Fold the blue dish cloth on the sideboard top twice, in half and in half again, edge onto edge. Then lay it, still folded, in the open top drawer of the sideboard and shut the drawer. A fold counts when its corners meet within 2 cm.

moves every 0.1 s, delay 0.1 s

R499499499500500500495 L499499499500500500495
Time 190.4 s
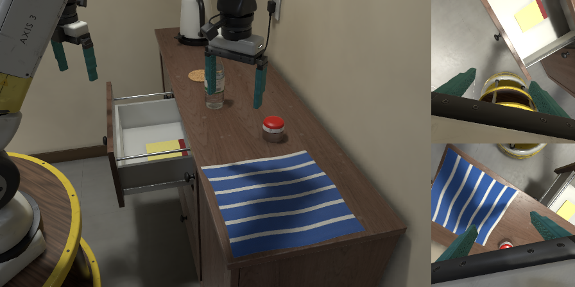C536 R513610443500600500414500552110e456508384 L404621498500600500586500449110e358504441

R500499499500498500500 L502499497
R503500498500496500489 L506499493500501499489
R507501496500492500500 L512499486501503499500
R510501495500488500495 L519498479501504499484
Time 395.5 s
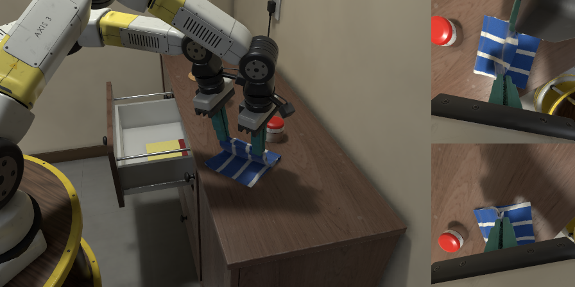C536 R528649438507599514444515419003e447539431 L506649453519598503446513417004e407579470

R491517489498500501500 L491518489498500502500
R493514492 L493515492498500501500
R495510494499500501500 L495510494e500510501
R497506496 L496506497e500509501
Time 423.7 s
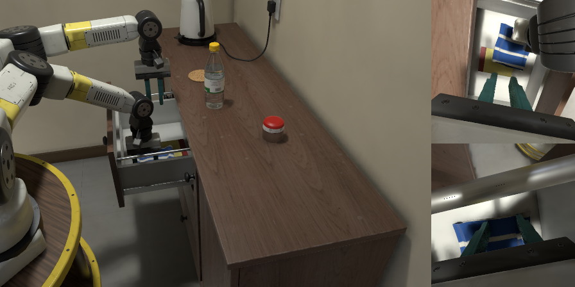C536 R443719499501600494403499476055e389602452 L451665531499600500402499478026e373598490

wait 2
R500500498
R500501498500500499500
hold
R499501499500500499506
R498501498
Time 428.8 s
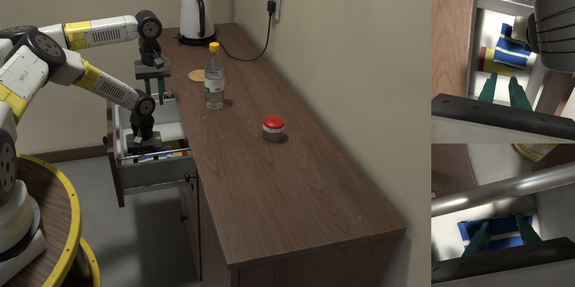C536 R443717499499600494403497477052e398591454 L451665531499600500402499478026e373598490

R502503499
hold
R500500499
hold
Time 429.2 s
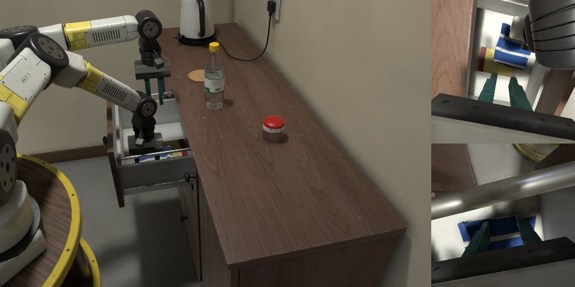C536 R444718499499600494403497477052e399592454 L451665531499600500402499478026e373598490

hold
R500501499
R500502499
R500502499
R500502499
hold
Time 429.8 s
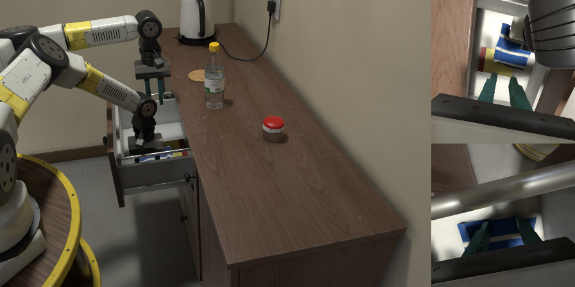C536 R444719499499600494403497477052e399593454 L451665531499600500402499478026e373598490

hold
R499502499501500500505
R498502498
R497502498500500500510
R496502498
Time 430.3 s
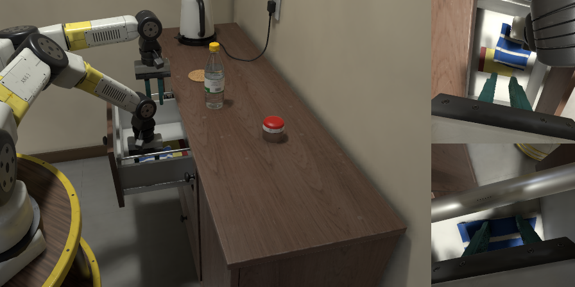C536 R444719499499600494403498477053e398593454 L451665531499600500402499478026e373598490

R495503498500500500514
R496503498500500499500
R497502497500500499505
R497503497
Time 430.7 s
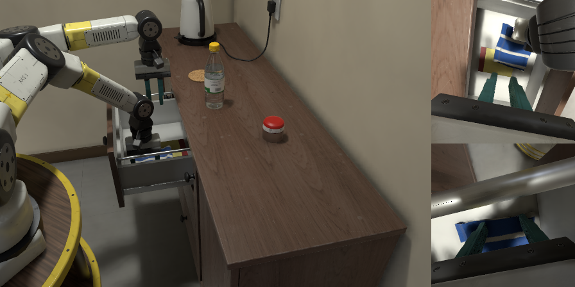C536 R442719499501600495403499477071e396592454 L451665531499600500402499478026e373598490

R497503497500500500505
R496503497
hold
hold
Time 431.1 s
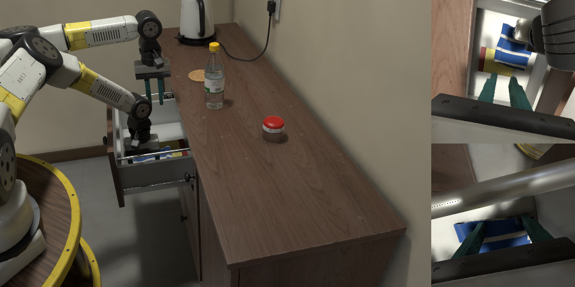C536 R441719499501600495403500477075e396592454 L451665531499600500402499478026e373598490

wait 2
R498501497
R498498497500500500490
R498494498500500501490
R499490499500500502490
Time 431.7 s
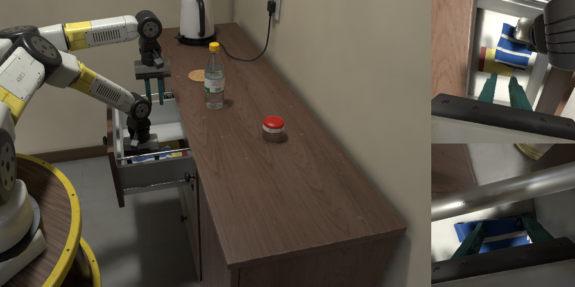C536 R441718498500600495403499477076e395591454 L451665531499600500402499478026e373598490

R499485500501500504500
R497481501502500507490
R496480501502500508500
R497483500501500508500
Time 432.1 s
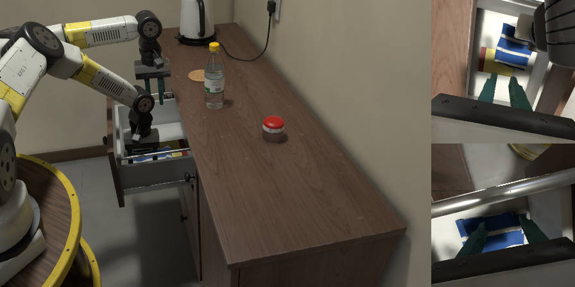C536 R440711499492600497403491477065e399584454 L451665531499600500402499478026e373598490

R497487500501500507500
R498492500501500505500
R498495500
hold
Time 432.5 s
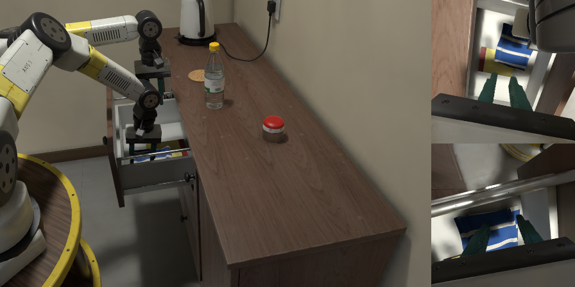C536 R439707499484599498404484477055e403580454 L451665531499600500402499478026e373598490

hold
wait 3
R502502497501500499497
R503505495501500498500
R504508493501501496500
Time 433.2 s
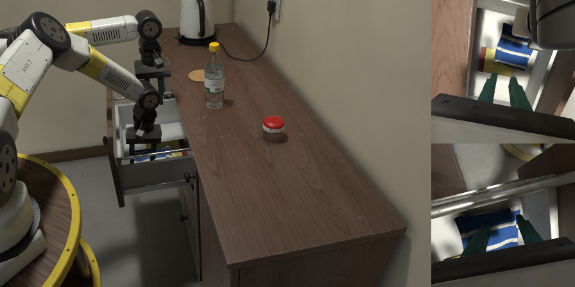C536 R439708498486599499404486476055e403580454 L451665531499600500402499478026e373598490

R506511492502500495500
R506512492503500495500
R504511494502500495500
R502508496501500496500
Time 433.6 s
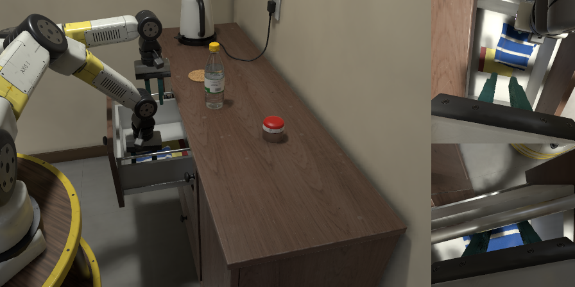C536 R442713496493600501403494476052e400582454 L451665531499600500402499478026e373598490

R501505498501500498500
R501505499501500499500
R501506500
R503505500
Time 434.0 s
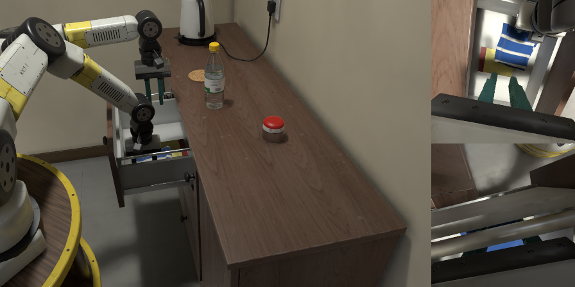C536 R442716496495600502403496476052e399584454 L451665531499600500402499478026e373598490

R504504500
R504504500
R503503499
R502502499
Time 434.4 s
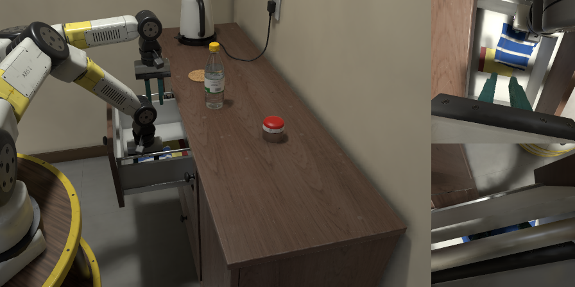C536 R444718496495600502403496476052e401586454 L451665531499600500402499478026e373598490

R500502499
R500501499
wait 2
R500501499
R500502499500500499500
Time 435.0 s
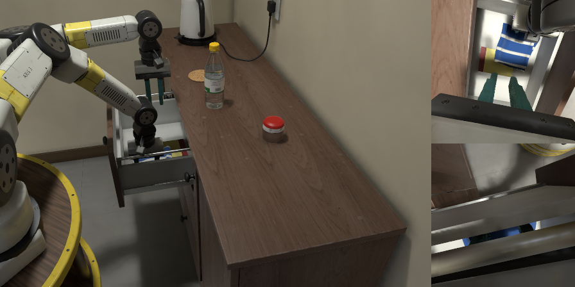C536 R444719496495600503403496476052e401586454 L451665531499600500402499478026e373598490

hold
R500502499
R499503499500500500505
R498503498
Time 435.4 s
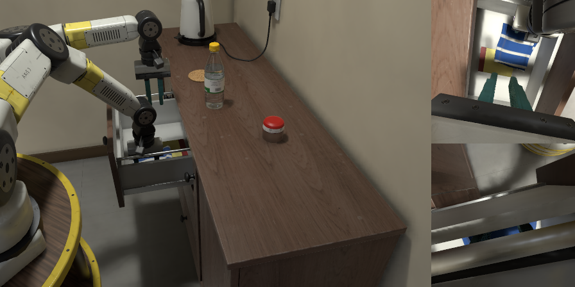C536 R444719496497600503403498477052e400587454 L451665531499600500402499478026e373598490

R497502498500500500509
R496502498500500500500
R497503498500500500505
R497502497500500500500
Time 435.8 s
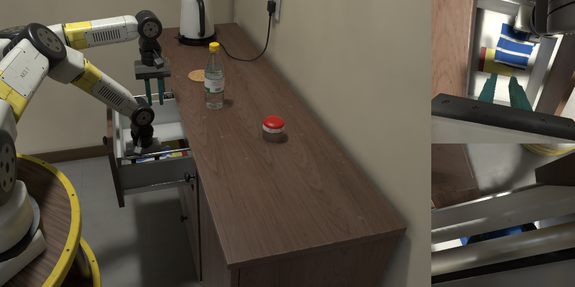C536 R443719496498600503403499477065e398586454 L451665531499600500402499478026e373598490

R497503497500500500505
R496503498
R496502498500500500505
R496503497
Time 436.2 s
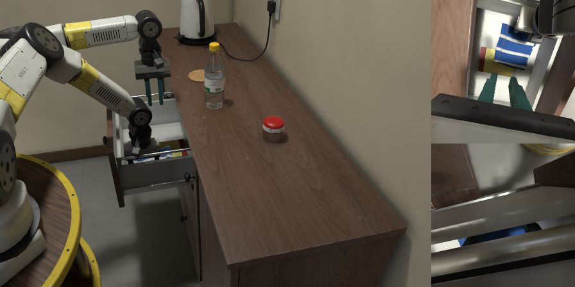C536 R442719496499600503403500477075e397586454 L451665531499600500402499478026e373598490

hold
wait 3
R498501498
R498499498499500501490
R498495498499500502490
